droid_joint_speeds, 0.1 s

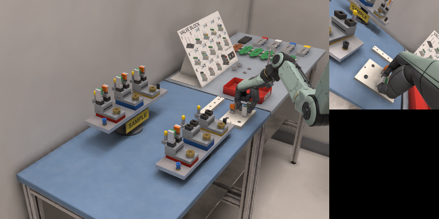R joints 64 14 85 29 -75 -53, 411 -437 918, 0 0 -100, 97 -23 0, 6, tips 19 38 148, 21 74 150, 8 52 85, -13 48 76. Torso joints 805. Base. Camera 228 1074 1763, 29 -82 -50, -94 -34 0

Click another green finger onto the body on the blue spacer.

[-0.05, 0.00, 0.43, -0.06, -0.35, 0.25, 1.00, 0.000, 0.000, 0.000, 0.000, 0.000, 0.000, 0.000, 0.000, -0.012, 0.000, 0.000, 0.000, 0.000, 0.000, 0.000, 0.00]
